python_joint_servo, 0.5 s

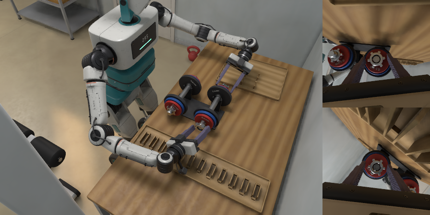R joints 37 42 -27 72 124 -78 67, 539 -175 85, 12 97 -23, -86 -1 -51, 70. L joints 55 32 -37 65 -72 93 -59, 535 125 87, -13 -85 -51, 97 0 -26, 70. Torso joints 331. Base. Camera 737 -811 988, -35 55 -76, 86 52 -1
right.servo_j([0.650, 0.731, -0.465, 1.249, 2.164, -1.367, 1.176])
right.gripper.move(0.070)
left.servo_j([0.964, 0.567, -0.641, 1.127, -1.254, 1.622, -1.035])
left.gripper.move(0.070)
torso.move(0.331)
base.move(0.000, 0.000, 0.000)

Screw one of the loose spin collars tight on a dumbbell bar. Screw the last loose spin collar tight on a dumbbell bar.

right.servo_j([0.646, 0.734, -0.463, 1.261, 2.163, -1.358, 1.184])
right.gripper.move(0.045)
left.servo_j([0.965, 0.567, -0.641, 1.126, -1.254, 1.622, -1.033])
left.gripper.move(0.046)
